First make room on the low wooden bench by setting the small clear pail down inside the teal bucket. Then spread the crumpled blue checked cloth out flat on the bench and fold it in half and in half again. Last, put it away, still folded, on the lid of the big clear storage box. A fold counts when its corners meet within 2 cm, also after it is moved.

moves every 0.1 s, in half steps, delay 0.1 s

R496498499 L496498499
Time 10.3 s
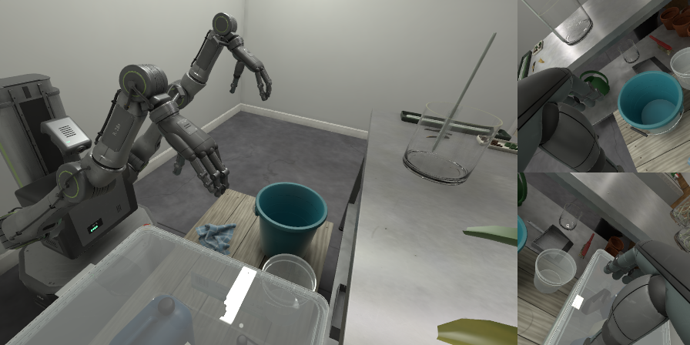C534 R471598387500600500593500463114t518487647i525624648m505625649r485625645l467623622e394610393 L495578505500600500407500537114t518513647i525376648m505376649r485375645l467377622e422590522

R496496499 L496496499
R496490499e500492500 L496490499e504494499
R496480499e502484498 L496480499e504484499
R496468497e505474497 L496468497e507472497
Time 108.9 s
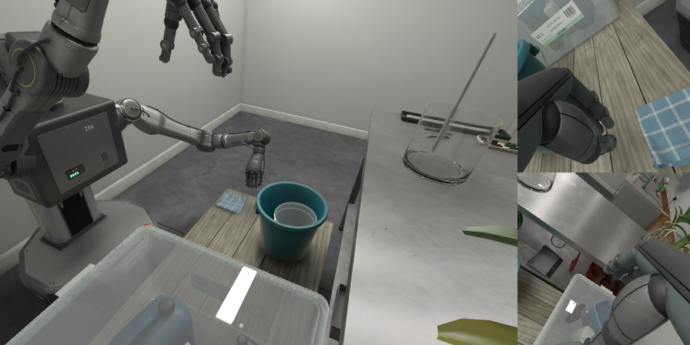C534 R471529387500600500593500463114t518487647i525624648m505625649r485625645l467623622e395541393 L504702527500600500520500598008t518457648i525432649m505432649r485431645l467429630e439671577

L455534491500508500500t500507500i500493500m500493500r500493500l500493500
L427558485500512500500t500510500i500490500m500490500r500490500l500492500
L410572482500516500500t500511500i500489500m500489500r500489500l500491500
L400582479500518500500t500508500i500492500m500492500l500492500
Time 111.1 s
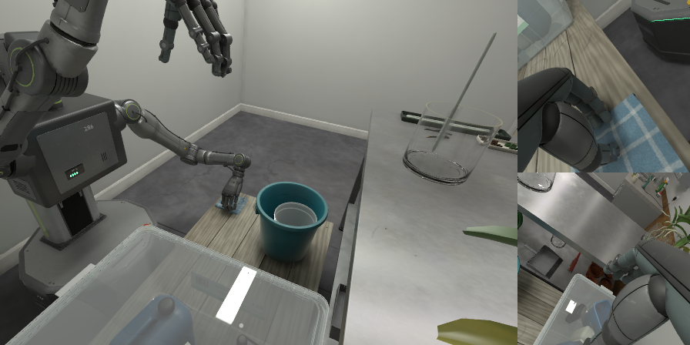C534 R471529387500600500593500463114t518487647i525624648m505625649r485625645l467623622e395541393 L477735522500600500537500593030t518469648i525421650m505421649r485422645l467419630e416694577

L502508510t500495500i500505500r500505500l500506500
L501508510t500495500i500506500m500505500r500505500l500506500
L501508510t499495500i500506500m500505500r500505500l500506500
L502508510t499495500i500506500m500505500r500505500l500506500
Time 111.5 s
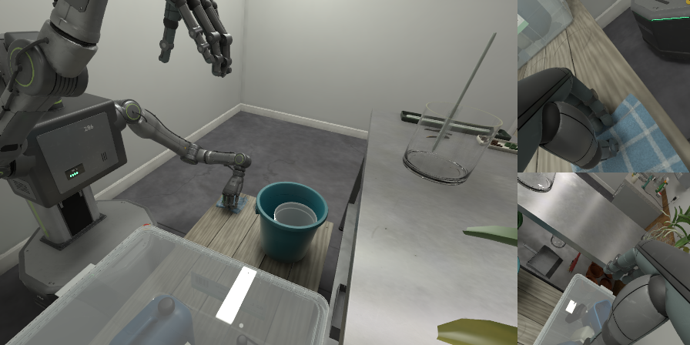C534 R471529387500600500593500463114t518487647i525624648m505625649r485625645l467623622e395541393 L478735523500600500537500593017t518462648i525428650m505427649r485428645l467427630e417694578

L502508510t500494500i500507500m500505500r500505500l500506500
L502508512t500494500i500507500m500505500r500505500l500506500
L502508512t499494500i500504500m500505500r500505500l500506500
Lt499493500i500502499m500506500r500506500l500506499
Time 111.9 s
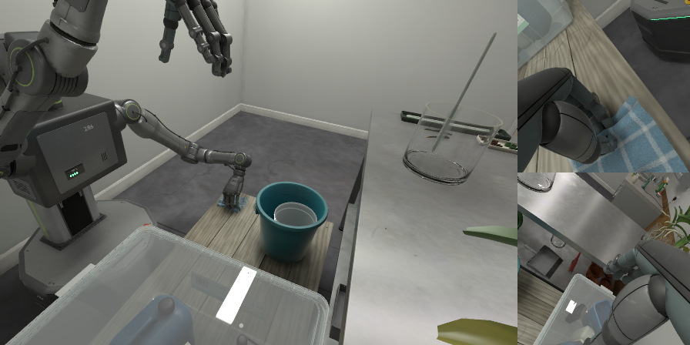C534 R471529387500600500593500463114t518487647i525624648m505625649r485625645l467623622e395541393 L478735524500600499537500593008t519458649i525433651m505432649r485434645l467433630e417693579

Lt499492499m500506499r500506500l500505499
Lt500491499m500507499r500506500
Lt500495499i500504499m500502499
Lt501483494i499511496m500505497
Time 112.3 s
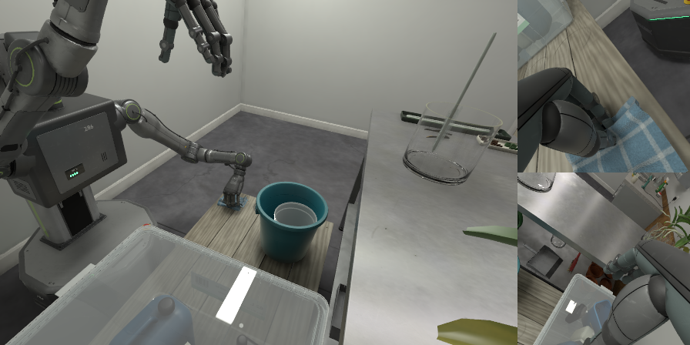C534 R471529387500600500593500463114t518487647i525624648m505625649r485625645l467623622e395541393 L478735525500600499537500593001t518454650i525433650m505436650r485441645l467440630e417693579

L499510504t502470487i499518493m500509495
Lt504461481i498522491m501512494
Lt504462482
L499506504
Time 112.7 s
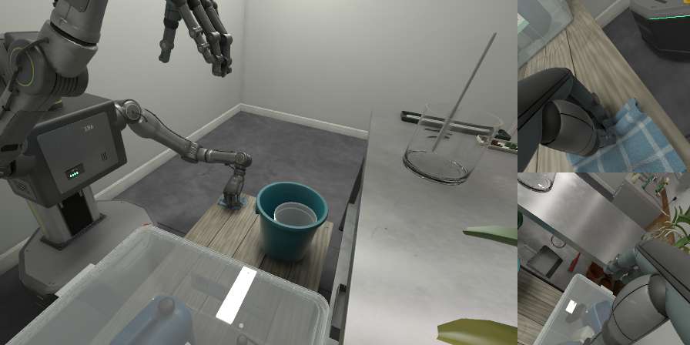C534 R471529387500600500593500463114t518487647i525624648m505625649r485625645l467623622e395541393 L478735525500600500537500593000t518452649i524434650m505436650r485443645l467440629e417693579

L501490508m500511495
L504470515
L507444521
L509418524500500500500
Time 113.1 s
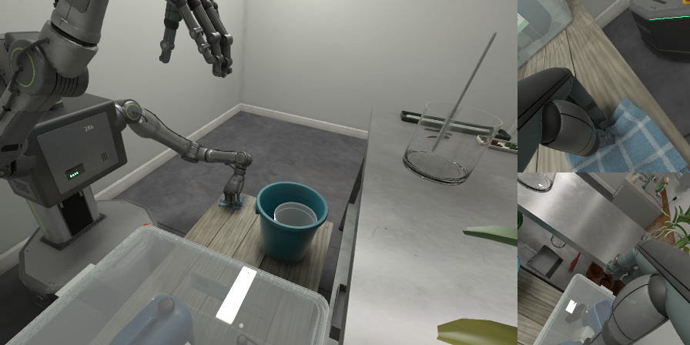C534 R471529387500600500593500463114t518487647i525624648m505625649r485625645l467623622e395541393 L479734527500600500537500593000t517452649i519434650m504437649r485443645l467440629e417692580

L509400524
L506390515
L502378502
L495372491
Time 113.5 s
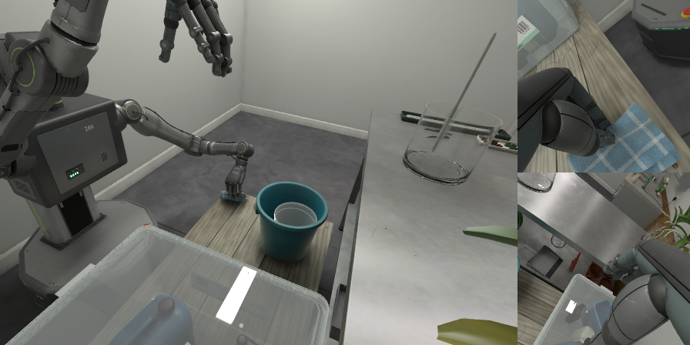C534 R471529387500600500593500463114t518487647i525624648m505625649r485625645l467623622e395541393 L480717530500600500537500593000t517452649i519434650m504437649r485443645l467440629e422681588

L492388487
L492416489
L495450491
hold
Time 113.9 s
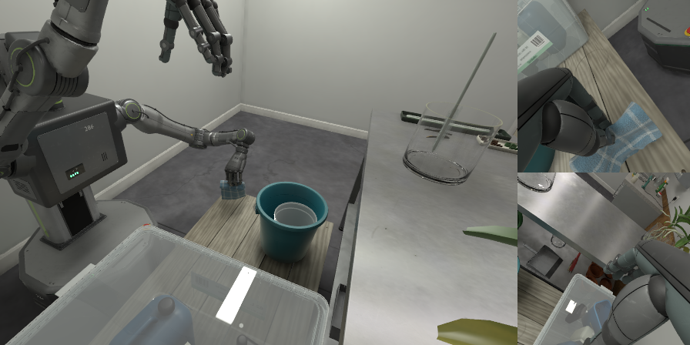C534 R471529387500600500593500463114t518487647i525624648m505625649r485625645l467623622e395541393 L480701529501600500537500593000t517452649i519434650m504437649r485443645l467440629e426675591

L498490498
hold
hold
hold
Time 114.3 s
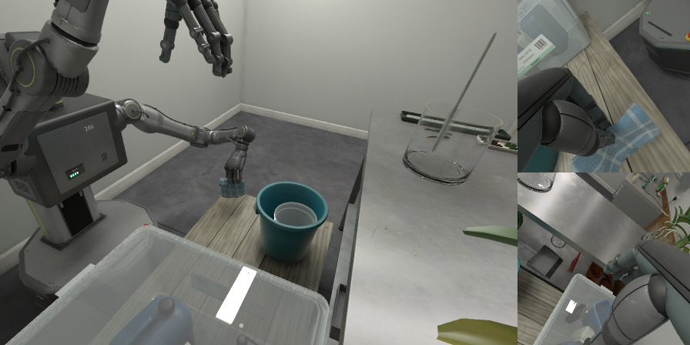C534 R471529387500600500593500463114t518487647i525624648m505625649r485625645l467623622e395541393 L479699528500600500537500593000t517452649i519434650m504437649r485443645l467440629e427673591

hold
hold
L497482477498500502500
L497466451496498501500
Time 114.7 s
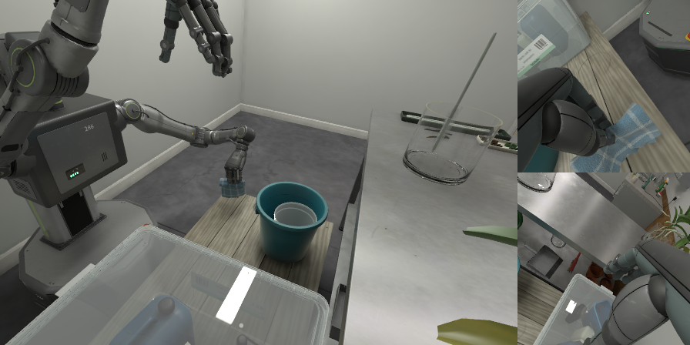C534 R471529387500600500593500463114t518487647i525624648m505625649r485625645l467623622e395541393 L479699528500600500537500593000t517452649i519434650m504437649r485443645l467440629e427673590

L496444420494498501500
L495432400494498501500
L495422386491498503500
L494418378490498502500
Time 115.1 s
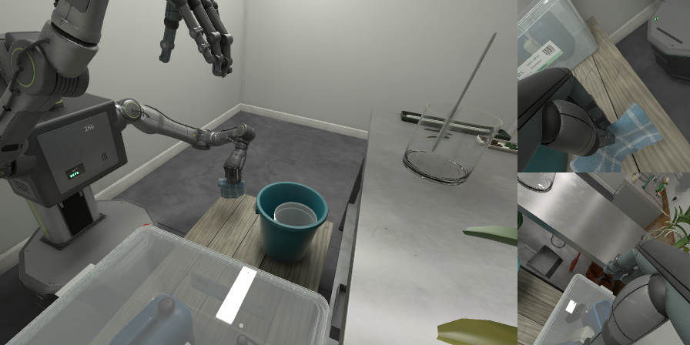C534 R471529387500600500593500463114t518487647i525624648m505625649r485625645l467623622e395541393 L479690515499600497536503593000t517452649i519434650m504437649r485443645l467440629e434674581

L494416376489496504500
L494414376490496502500
L494414376490496502500
L492414375490496502500
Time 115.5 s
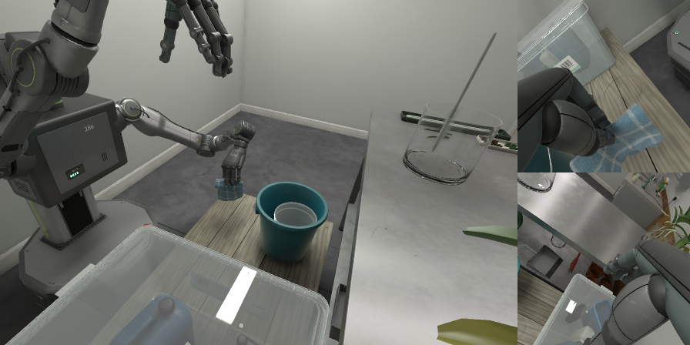C534 R471529387500600500593500463114t518487647i525624648m505625649r485625645l467623622e395541393 L478677495497600491534509594000t517452649i519434650m504437649r485443645l467440629e444674564

L493414374490498502500
L493414374490498502500
L495414374490498502500
L494416376490496502500
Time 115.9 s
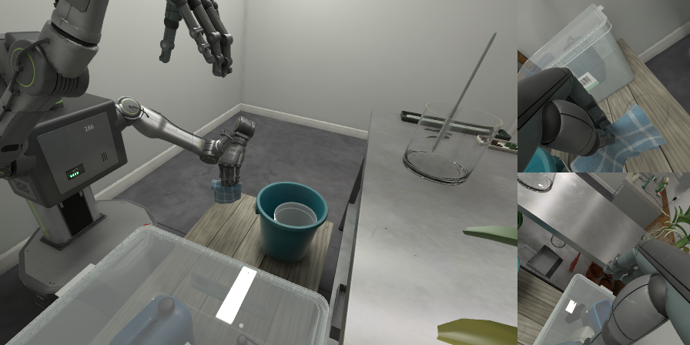C534 R471529387500600500593500463114t518487647i525624648m505625649r485625645l467623622e395541393 L477665477496599486533514593000t517452649i519434650m504437649r485443645l467440629e450672549

L492414375490496502500
L492414375490496502500
L493414374490496502500
L493416374490496502500
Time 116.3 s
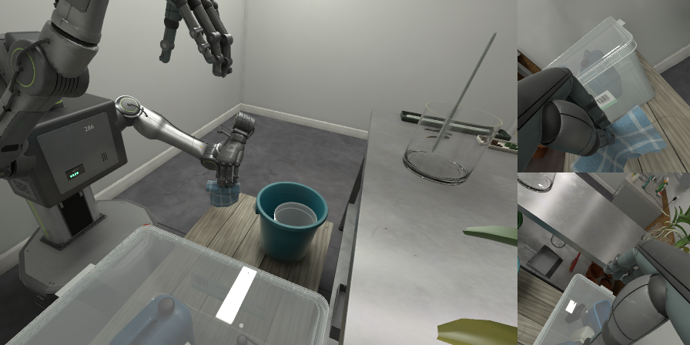C534 R471529387500600500593500463114t518487647i525624648m505625649r485625645l467623622e395541393 L476651456494598481531520593000t517452649i519434650m504437649r485443645l467440629e456667529

L493416374490496502500
L492416375490496502500
L492418375490496502500
L493422374490496502500
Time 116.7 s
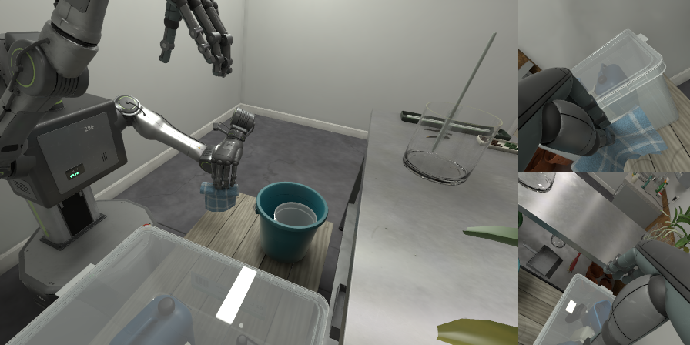C534 R471529387500600500593500463114t518487647i525624648m505625649r485625645l467623622e395541393 L475638436492597476528525593000t517452649i519434650m504437649r485443645l467440629e458658509

L493436370
L494452364
L497474358498496498500
L497490354503496496500
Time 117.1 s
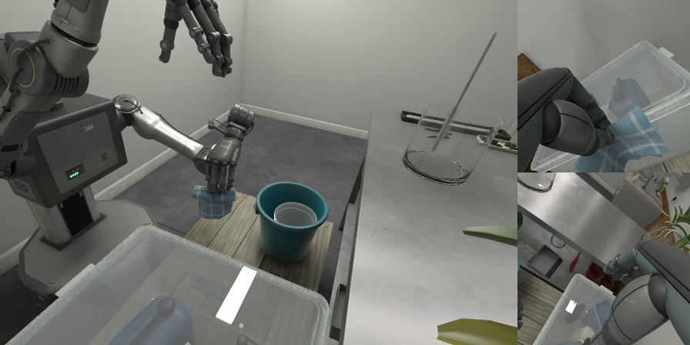C534 R471529387500600500593500463114t518487647i525624648m505625649r485625645l467623622e395541393 L474627414491596472527529592000t517452649i519434650m504437649r485443645l467440629e457648491

L495506356505496497500
L493514357507496497500
L489528369507496495500
L488536379509498493500
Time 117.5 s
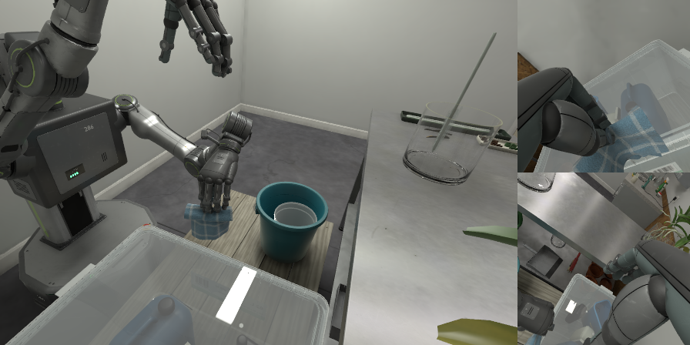C534 R471529387500600500593500463114t518487647i525624648m505625649r485625645l467623622e395541393 L474627388492597475525526593000t517452649i519434650m504437649r485443645l467440629e449638469

L483548394509498493500
L480556404509498495500
L478562414507498495500
L478562418505500497500
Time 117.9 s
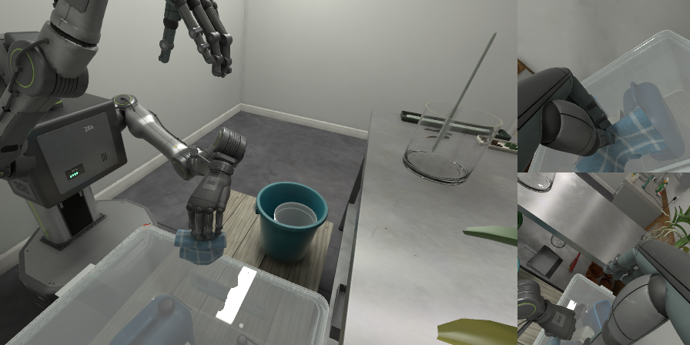C534 R471529387500600500593500463114t518487647i525624648m505625649r485625645l467623622e395541393 L471635370494598481525520595000t517452649i519434650m504437649r485443645l467440629e442633458

L479562424503500496500
L480562428
L482560431
L483556435
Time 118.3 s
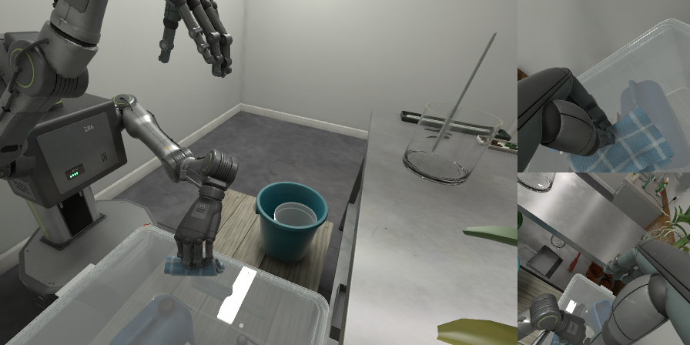C534 R471529387500600500593500463114t518487647i525624648m505625649r485625645l467623622e395541393 L468644359495598483525517595000t517452649i519434650m504437649r485443645l467440629e437631452

L485548441
L487542452
L491530464
L495520479
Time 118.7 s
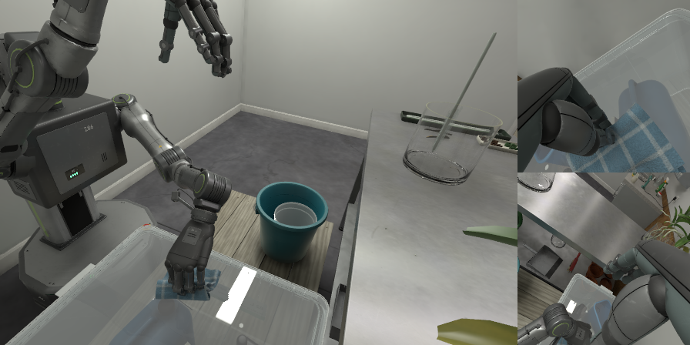C534 R471529387500600500593500463114t518487647i525624648m505625649r485625645l467623622e395541393 L465653347495599484525517595000t517452649i519434650m504437649r485443645l467440629e432626446

hold
hold
hold
hold
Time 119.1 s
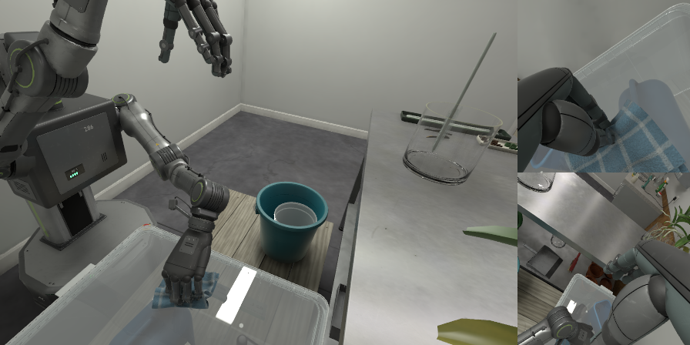C534 R471529387500600500593500463114t518487647i525624648m505625649r485625645l467623622e395541393 L465655345496598483525518595000t517452649i519434650m504437649r485443645l467440629e431624445

hold
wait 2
L497500508
hold
hold
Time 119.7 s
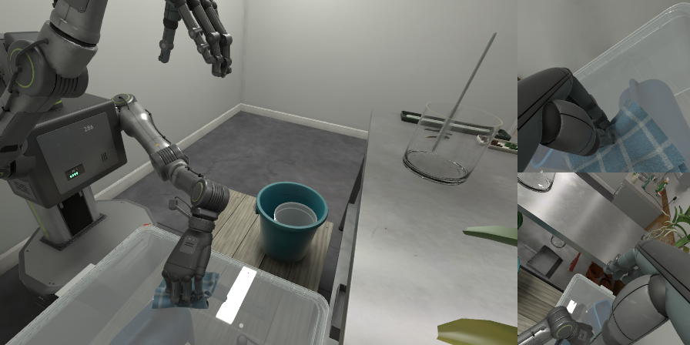C534 R471529387500600500593500463114t518487647i525624648m505625649r485625645l467623622e395541393 L465655345496598483525518595000t517452649i519434650m504437649r485443645l467440629e431625445

hold
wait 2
Lt504470486i504518492m501506496r499496500l499497501
Lt502492495i504503498m501495499r499488501l498490501
Lt500514499i504488499m501488499r500483500l499479501
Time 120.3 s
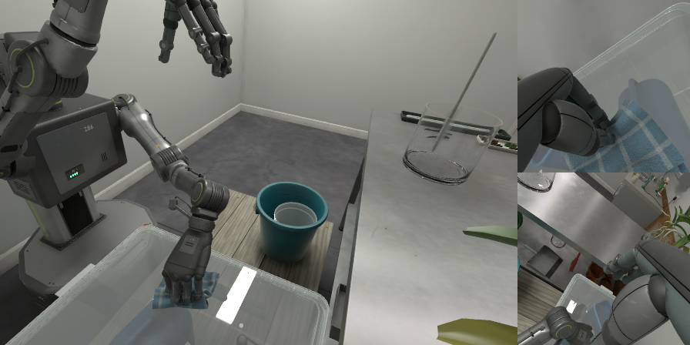C534 R471529387500600500593500463114t518487647i525624648m505625649r485625645l467623622e395541393 L465655345496598483525518595000t519451648i523433650m504435649r485439645l466437630e431626446

Lt499520500i502486500m500487500r500479501
Lt499523501i502484500m500484501r501487499
Lt500511501i501493500m500491501r500492499l501493499
Lt500502500
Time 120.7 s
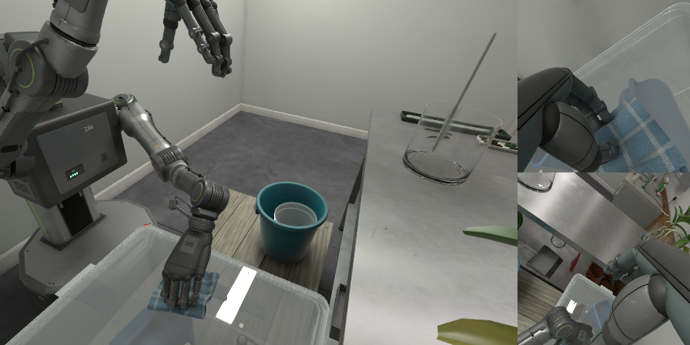C534 R471529387500600500593500463114t518487647i525624648m505625649r485625645l467623622e395541393 L465655345496598483525518595036t518472648i525417649m505418649r485420645l466418631e431626446

Li500501500r500498500
hold
hold
L497468504
L499436506
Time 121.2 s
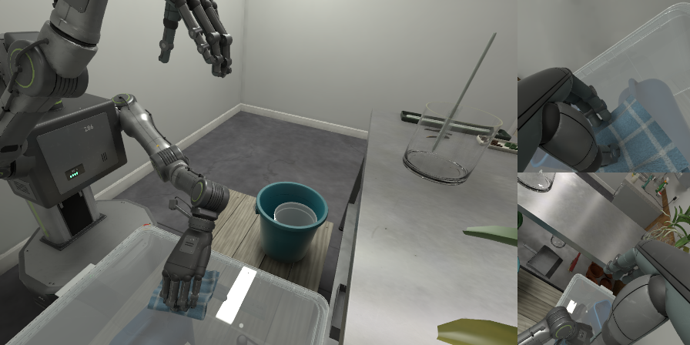C534 R471529387500600500593500463114t518487647i525624648m505625649r485625645l467623622e395541393 L465655345496598483525518595035t518470648i525418649m505418649r485418645l467415630e431626446

L507404519498500500500
L516394539496500501500
L532398568493500503500
L547406592490500502500
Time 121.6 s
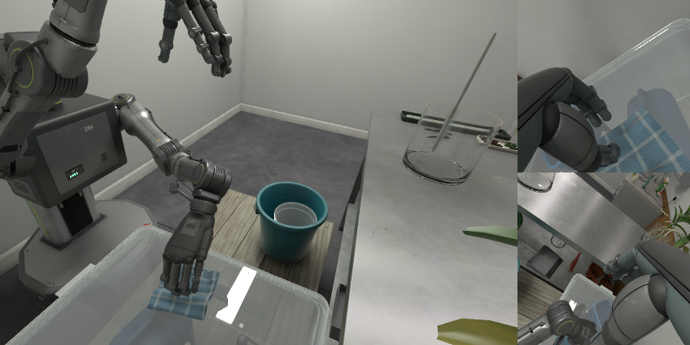C534 R471529387500600500593500463114t518487647i525624648m505625649r485625645l467623622e395541393 L466641348496598482525519595035t518470648i525418649m505418649r485418645l467415630e433620447

L557416608489500504500
L560422616487500504500
L560426616489500504500
L556432610489500504500
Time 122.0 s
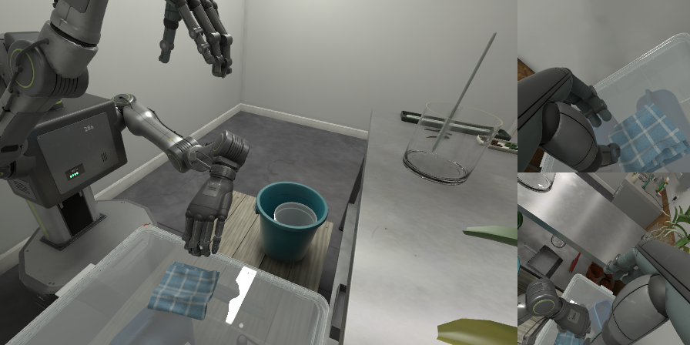C534 R471529387500600500593500463114t518487647i525624648m505625649r485625645l467623622e395541393 L476627365494597475524526594035t518470648i525418649m505418649r485418645l467415630e443623457

L545444590491500503500
L533460566493500503500
L518476539
hold
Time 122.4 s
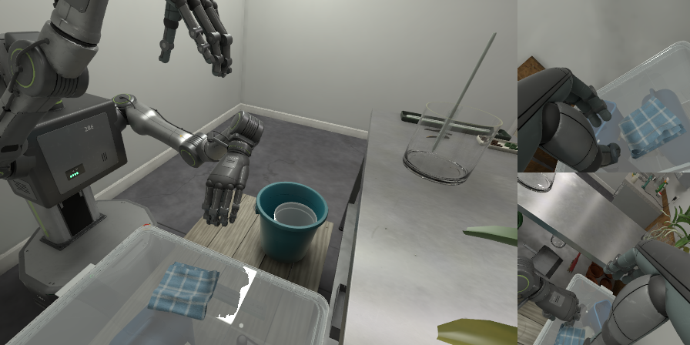C534 R471529387500600500593500463114t518487647i525624648m505625649r485625645l467623622e395541393 L483618379492595470524531592035t518470648i525418649m505418649r485418645l467415630e452623468

L501494506
hold
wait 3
L498498500
L498498498
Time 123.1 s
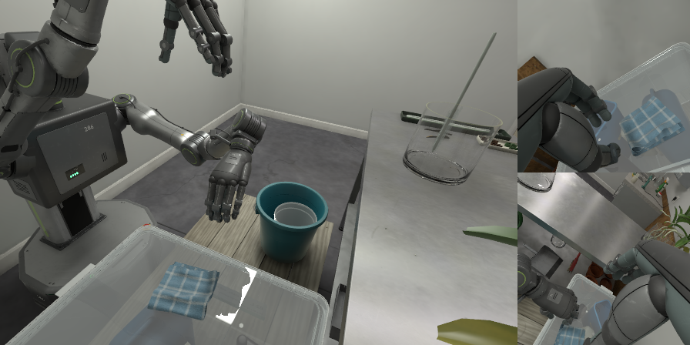C534 R471529387500600500593500463114t518487647i525624648m505625649r485625645l467623622e395541393 L484618379492595470524531592035t518470648i525418649m505418649r485418645l467415630e452622469

hold
hold
hold
hold
L478514485500506498500
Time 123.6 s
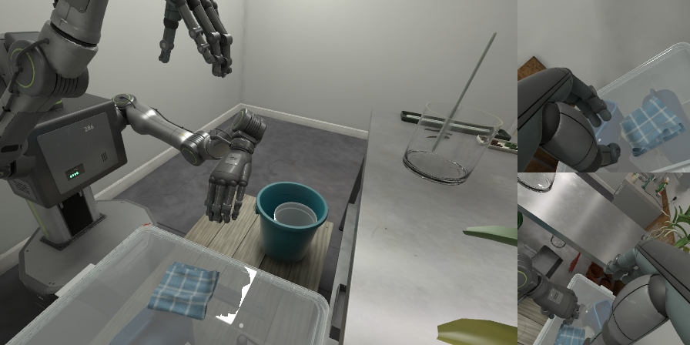C534 R471529387500600500593500463114t518487647i525624648m505625649r485625645l467623622e395541393 L484618379492595470524531592035t518470648i525418649m505418649r485418645l467415630e452622468

L457534465502512498500
L432556443504518499500
L419566431504520499500
L410574424505522497500
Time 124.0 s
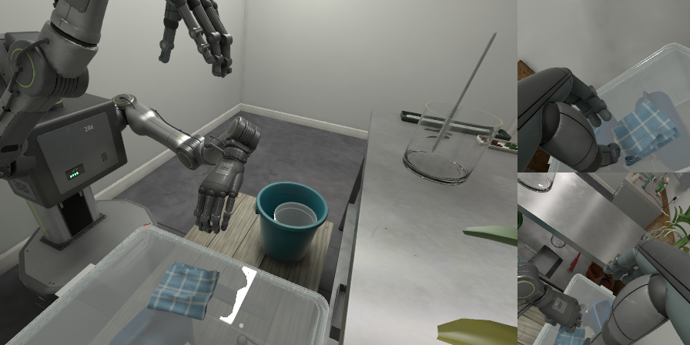C534 R471529387500600500593500463114t518487647i525624648m505625649r485625645l467623622e395541393 L477624373491596472530530591035t518470648i525418649m505418649r485418645l467415630e449624465

L409576422505524497500
L407578419507524497500
L410578424506524499500
L425580436504520499500
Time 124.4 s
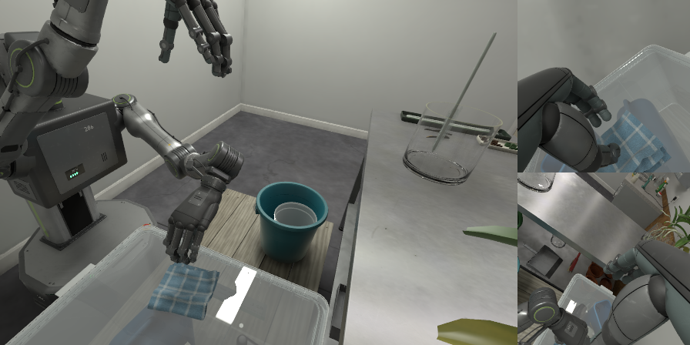C534 R471529387500600500593500463114t518487647i525624648m505625649r485625645l467623622e395541393 L462636360489597477542526587035t518470648i525418649m505418649r485418645l467415630e440628455

L442580453502514498500
L466576473500508498500
L483570489
L495552505
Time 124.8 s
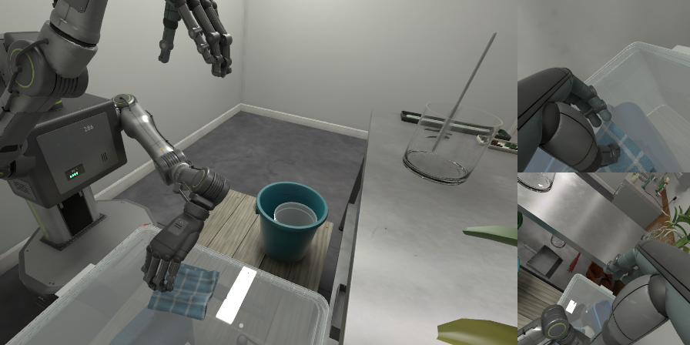C534 R471529387500600500593500463114t518487647i525624648m505625649r485625645l467623622e395541393 L453651352488597479549524584035t518470648i525418649m505418649r485418645l467415630e432633448

L500532516
L504516529
L505506535
L506504539
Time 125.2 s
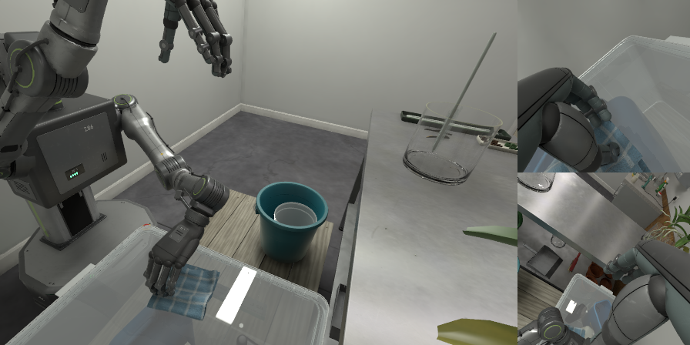C534 R471529387500600500593500463114t518487647i525624648m505625649r485625645l467623622e395541393 L453655355488597479550524583033t518468648i525418649m505418649r485418645l467415630e432638449

L507502535t500503501
L504502527
L504500517t500505501
Lt500506501
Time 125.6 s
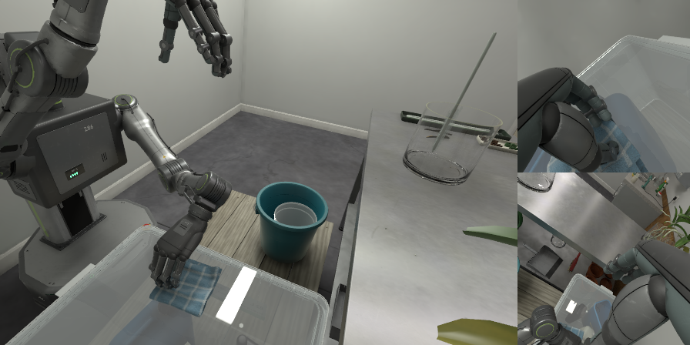C534 R471529387500600500593500463114t518487647i525624648m505625649r485625645l467623622e395541393 L455655360488597479549524583031t518467648i525418649m505418649r485418645l467415630e433643452

hold
Lt500506501
Lt501506501
Lt501507501
hold
L499494504
L499474504t500506501
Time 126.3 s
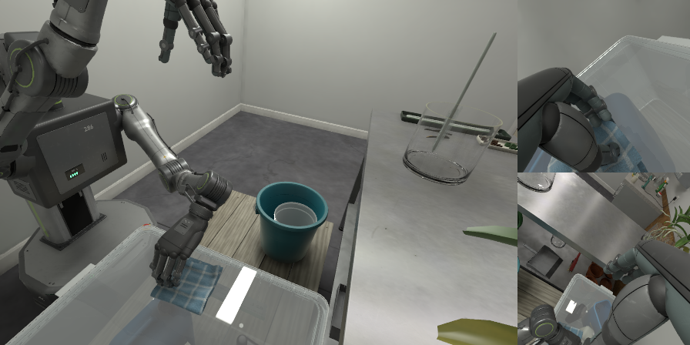C534 R471529387500600500593500463114t518487647i525624648m505625649r485625645l467623622e395541393 L455655360488597479550524583034t518470648i525418649m505418649r485418645l467415630e434643452

L503448507
L514420514502498500500t500501500
L530404527502494498500t500497500
L551400540505490497500t500496499
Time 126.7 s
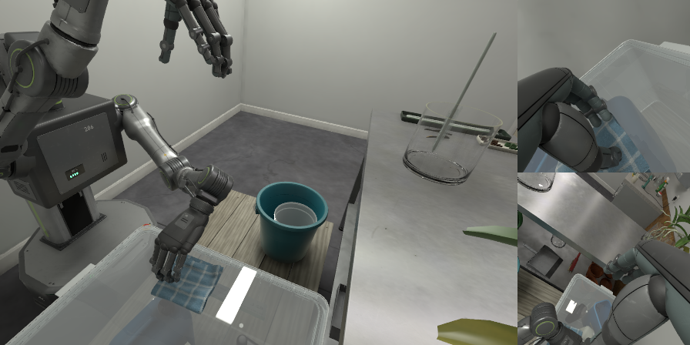C534 R471529387500600500593500463114t518487647i525624648m505625649r485625645l467623622e395541393 L456647361488597480549524584039t518475649i525418649m505418649r485418645l467415630e437636453

L567402552507488497500t500496499
L578404560509486497500
L582406563509486495500
L580410562509486495500
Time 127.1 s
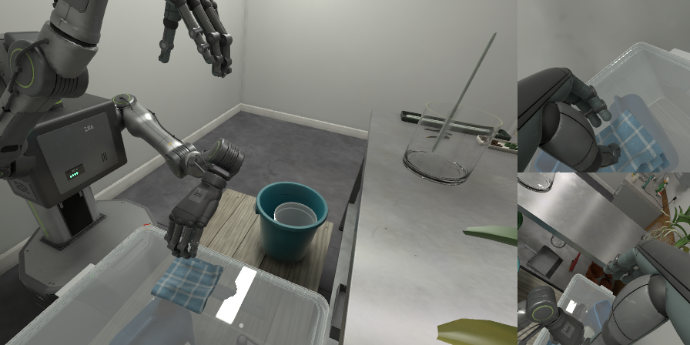C534 R471529387500600500593500463114t518487647i525624648m505625649r485625645l467623622e395541393 L466633368491598482544520587035t518470648i525418649m505418649r485418645l467415630e442626456

L570420557509486495500
L554436544507488497500
L536456532
L518476517502496498500
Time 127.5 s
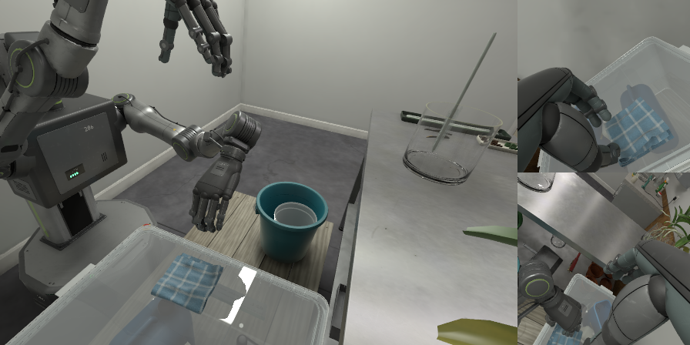C534 R471529387500600500593500463114t518487647i525624648m505625649r485625645l467623622e395541393 L479619378494599486537515592034t518470648i525418649m505418649r485418645l467415630e448609462

hold
hold
hold
L485516482498500500500t500499500i500503500m500503500r500503500l500503500
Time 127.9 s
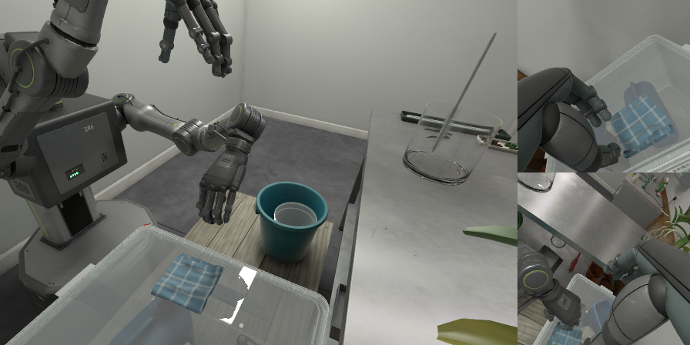C534 R471529387500600500593500463114t518487647i525624648m505625649r485625645l467623622e395541393 L481617379495599487536514592034t518470648i525418649m505418649r485418645l467415630e448608462

L468536457496500501500t500495500i500506500m500507500r500506500l500507500
L450560430493500503500t500492500i500509500m500510500r500509500l500510500
L440572414491500503500t499490500i500508500m500507500r500505500
L433576405490500502500t500492500m500505500r500505500l500505500
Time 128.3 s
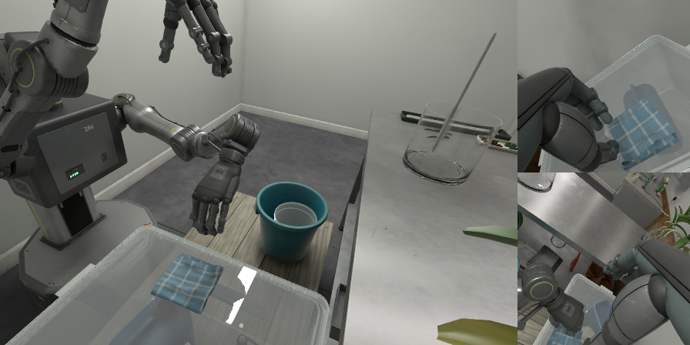C534 R471529387500600500593500463114t518487647i525624648m505625649r485625645l467623622e395541393 L475625369493599484536517592019t518463648i525427649m505427649r485426645l467424630e444614458

L432580403490500502500t500498500i500504500m500504500r500505500l500504500
L434580403490500502500t500497500r500504500
L435582407489500504500t500496499i500504499m500502499
L447580423490500502500t500501500i500501500m500501500
